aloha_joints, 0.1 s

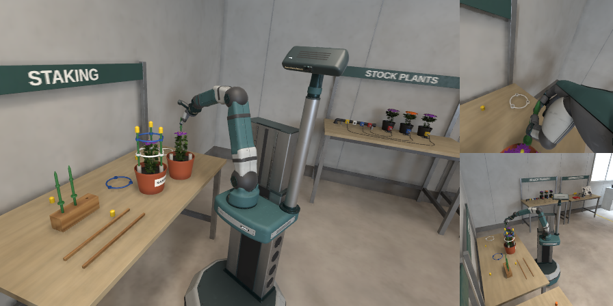R joints 104 14 96 22 41, -59 -619 1029, 32 -38 -87, -72 -70 4, 0, tips 18 35 106, 19 55 108, 6 39 70. Torso joints 480. Base. Camera 819 577 1461, -69 -62 -38, -69 72 9
[1.814, 0.249, 1.668, 0.388, 0.724, 0.00, 0.018, 0.035, 0.106, 0.019, 0.055, 0.108, 0.006, 0.039, 0.070, 0.480, 0.000, 0.000, 0.000]

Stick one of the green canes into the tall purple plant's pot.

[1.821, 0.230, 1.665, 0.409, 0.725, 0.00, 0.018, 0.034, 0.106, 0.019, 0.055, 0.108, 0.005, 0.039, 0.070, 0.480, 0.000, 0.000, 0.000]
